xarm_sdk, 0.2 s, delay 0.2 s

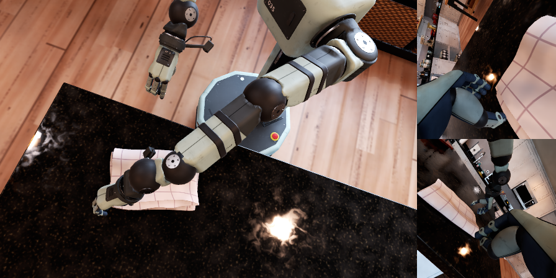R 526 74 1032, 33 21 -92, 65 65 38, 0, tips 12 40 98, 21 42 106, 3 38 104, -11 42 102. L 730 277 953, 0 25 -97, -92 38 10, 48, tips 13 -9 105, 17 -70 106, 4 -70 105, -11 -70 102. Camera 664 410 1765, -25 -22 -94, -89 44 13
right.set_servo_cartesian([526.4, 73.9, 1032.3, 157.5, 4.3, 133.3])
right.set_gripper_position(0)
right.move_thumb(12.4, 40.3, 98.2)
right.move_index(21.1, 42.4, 105.7)
right.move_middle(3.4, 37.9, 103.7)
right.move_ring(-10.7, 41.8, 101.8)
left.set_servo_cartesian([729.5, 276.7, 953.2, 174.2, 13.6, -113.6])
left.set_gripper_position(509)
left.move_thumb(12.9, -9.1, 104.5)
left.move_index(17.3, -70.2, 105.6)
left.move_middle(3.5, -69.7, 105.4)
left.move_ring(-10.8, -70.3, 102.4)

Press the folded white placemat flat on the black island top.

right.set_servo_cartesian([526.8, 74.6, 1032.1, 157.5, 4.3, 133.3])
right.set_gripper_position(6)
right.move_thumb(8.2, 35.4, 99.5)
right.move_index(20.8, 41.8, 105.8)
right.move_middle(3.2, 40.0, 104.7)
right.move_ring(-10.7, 41.9, 101.8)
left.set_servo_cartesian([734.1, 281.5, 950.5, 173.2, 15.9, -120.6])
left.set_gripper_position(516)
left.move_thumb(13.0, -8.5, 104.5)
left.move_index(17.4, -70.1, 105.5)
left.move_middle(3.5, -69.4, 105.4)
left.move_ring(-10.8, -70.4, 102.3)
